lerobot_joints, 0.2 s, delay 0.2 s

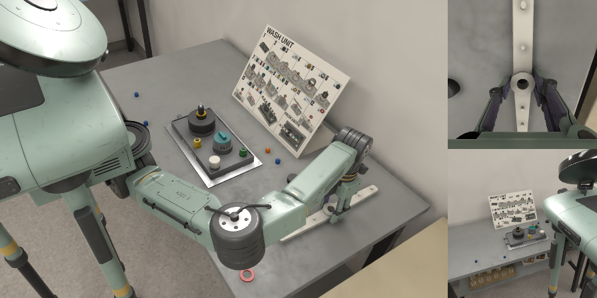R joints 78 102 -89 94 -78 90 17, 689 -268 22, 0 0 -100, -1 -100 0, 42. Torso joints 615. Base. Camera 134 -634 824, 36 63 -69, 87 -50 0
{"j1.pos": 78.0, "j2.pos": 102.3, "j3.pos": -89.1, "j4.pos": 94.5, "j5.pos": -77.9, "j6.pos": 90.0, "j7.pos": 17.3, "grip.pos": 35, "t1.pos": 615.3, "forward.pos": 0.0, "left.pos": 0.0, "turn_left.pos": 0.0}

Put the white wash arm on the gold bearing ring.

{"j1.pos": 77.9, "j2.pos": 104.5, "j3.pos": -86.9, "j4.pos": 93.1, "j5.pos": -75.7, "j6.pos": 92.2, "j7.pos": 16.7, "grip.pos": 29, "t1.pos": 615.4, "forward.pos": 0.0, "left.pos": 0.0, "turn_left.pos": 0.0}
